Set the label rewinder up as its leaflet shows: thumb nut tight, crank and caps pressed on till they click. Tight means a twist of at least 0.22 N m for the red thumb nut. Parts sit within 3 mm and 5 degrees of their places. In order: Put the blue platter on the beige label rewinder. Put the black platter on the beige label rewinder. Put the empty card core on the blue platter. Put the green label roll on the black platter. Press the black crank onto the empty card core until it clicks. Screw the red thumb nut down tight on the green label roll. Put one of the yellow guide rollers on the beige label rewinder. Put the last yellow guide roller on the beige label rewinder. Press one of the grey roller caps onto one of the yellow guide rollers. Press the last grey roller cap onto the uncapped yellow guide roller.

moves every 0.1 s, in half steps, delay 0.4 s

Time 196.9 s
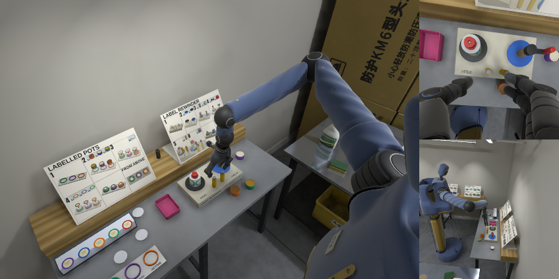C541 R508736466489598519573495569065t500455677i515542679m485543678e607614494

R514454484518498520500
R513462486513500516500
R506478490507500510500
R502490495504500503500
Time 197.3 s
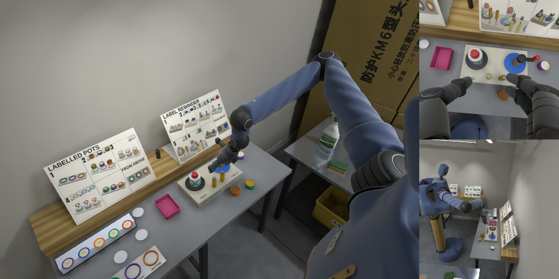C541 R510724463469588535573499569070t500453677i515545678m485545678e618613494

hold
hold
hold
hold
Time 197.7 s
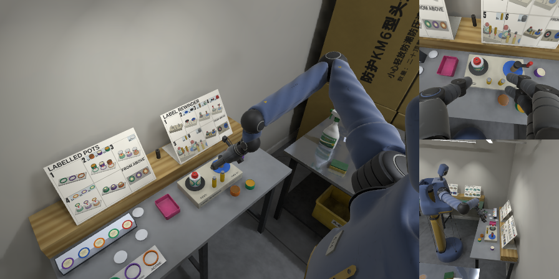C541 R512717462460582541572501569070t500453677i515545678m485546678e624613494

R502498495
hold
hold
hold
hold
